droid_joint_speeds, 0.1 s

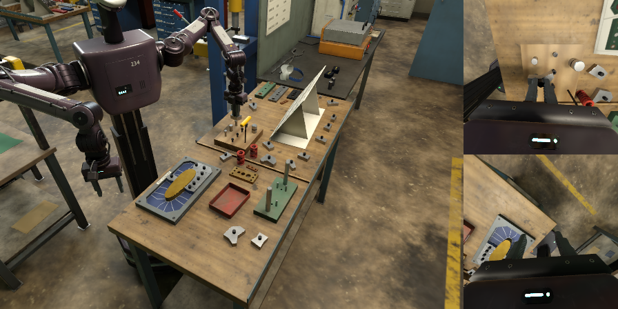R joints 126 45 -130 106 -70 20 -13, 476 -242 1082, 0 1 -100, -36 -93 -1, 59. L joints 65 121 -86 131 -69 -2 31, 214 460 993, 0 0 -100, 94 34 0, 12. Torso joints 821. Base. Camera 1315 -316 1826, -64 43 -63, 57 82 -2

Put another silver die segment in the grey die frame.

[0.00, 0.00, 0.00, 0.01, 0.00, 0.00, 0.00, 0.46, -0.06, -0.33, 0.16, 0.29, -0.08, -0.14, -0.09, 1.00, 0.000, 0.000, 0.000, 0.00]
